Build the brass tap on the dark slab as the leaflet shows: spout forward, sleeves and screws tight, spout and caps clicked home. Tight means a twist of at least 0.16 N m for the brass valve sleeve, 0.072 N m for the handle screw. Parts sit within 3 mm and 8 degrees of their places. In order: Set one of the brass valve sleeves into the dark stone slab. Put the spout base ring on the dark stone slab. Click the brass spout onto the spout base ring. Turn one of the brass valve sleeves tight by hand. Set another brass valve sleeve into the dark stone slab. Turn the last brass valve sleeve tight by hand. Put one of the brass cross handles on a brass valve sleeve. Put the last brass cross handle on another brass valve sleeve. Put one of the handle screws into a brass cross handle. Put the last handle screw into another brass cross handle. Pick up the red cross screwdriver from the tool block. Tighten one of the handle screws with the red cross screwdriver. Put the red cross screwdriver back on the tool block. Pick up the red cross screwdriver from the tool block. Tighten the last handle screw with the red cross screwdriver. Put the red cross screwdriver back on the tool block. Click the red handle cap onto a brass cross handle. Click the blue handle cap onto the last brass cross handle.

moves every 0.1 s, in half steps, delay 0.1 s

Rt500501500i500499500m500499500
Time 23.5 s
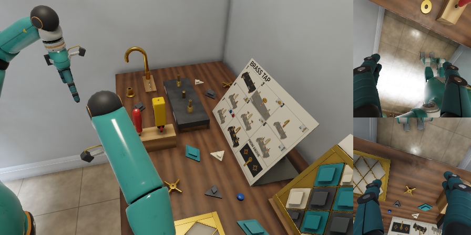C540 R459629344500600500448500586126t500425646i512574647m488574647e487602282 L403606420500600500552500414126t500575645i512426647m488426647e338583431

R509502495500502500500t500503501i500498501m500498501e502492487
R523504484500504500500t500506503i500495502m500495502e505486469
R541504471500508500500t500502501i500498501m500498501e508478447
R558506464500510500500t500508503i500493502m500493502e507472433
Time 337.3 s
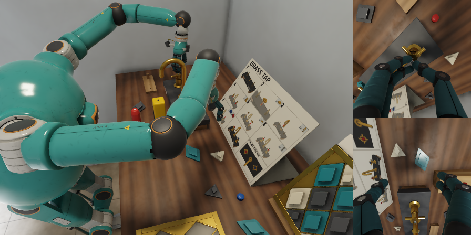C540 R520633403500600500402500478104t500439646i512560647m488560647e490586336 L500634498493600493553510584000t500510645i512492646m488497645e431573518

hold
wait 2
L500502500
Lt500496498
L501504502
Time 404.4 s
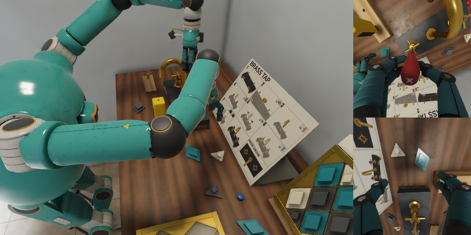C540 R520633403500600500402500478104t500439646i512560647m488560647e490585336 L510601444500600500535500594017t500517645i512481646m488485646e447547483

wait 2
L500502500
L500504500
L500504500
L498506501
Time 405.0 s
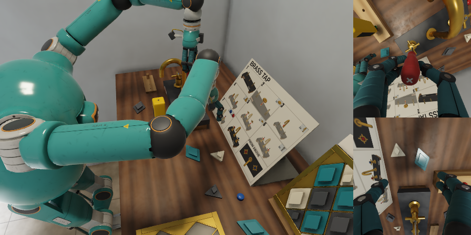C540 R520633403500600500402500478104t500439646i512560647m488560647e490585336 L510602444500600500535500594017t500517645i512481646m488485646e447547483

L498506501
L500506500
L500508500
hold
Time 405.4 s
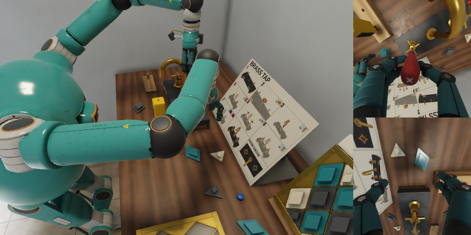C540 R520633403500600500402500478104t500439646i512560647m488560647e490585336 L510602444500600500535500594017t500517645i512481646m488485646e447547483

L501508502500502500500
L501508502500520500500
L501508502500544500500
L500508500501572502500
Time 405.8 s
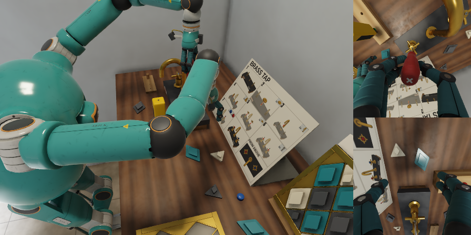C540 R520634403500600500402500478104t500439646i512560647m488560647e490585336 L510602444501600500550500587017t500517645i512481646m488485646e447548484

L500510500501594502500
L500510500500604500500
L499510503500606500500e505514509
L501510502500606500500
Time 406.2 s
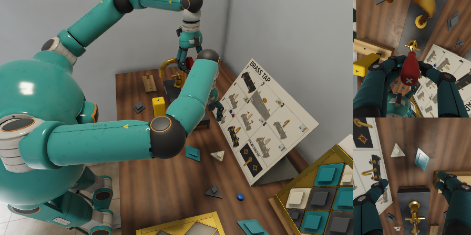C540 R520634403500600500402500478104t500439646i512560647m488560647e490585336 L510602444501600500595500531017t500517645i512481646m488485646e448551486

L501510502501606502500
L501510502501606502500
L503510501500606500500
L501510502500606500500
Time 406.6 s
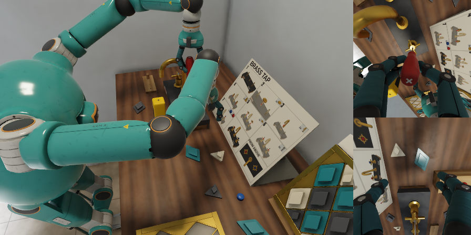C540 R520633403500600500402500478104t500439646i512560647m488560647e490585336 L510602444500600500589500455017t500517645i512481646m488485646e450555487

L501510502500606500500e505512504
L500510500500606500500
L500508500501606502500
L503508501501606502500
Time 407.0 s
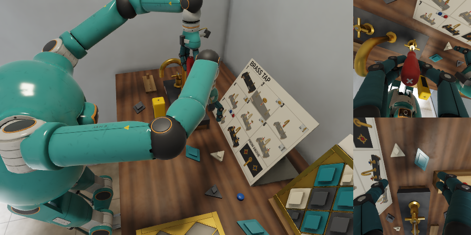C540 R520633403500600500402500478104t500439646i512560647m488560647e490585335 L510602444500600500530500405017t500517645i512481646m488485646e451557487

L502510499500604500500
L500510500500606500500
L500510500501606502500
L501510502501606502500e504510502
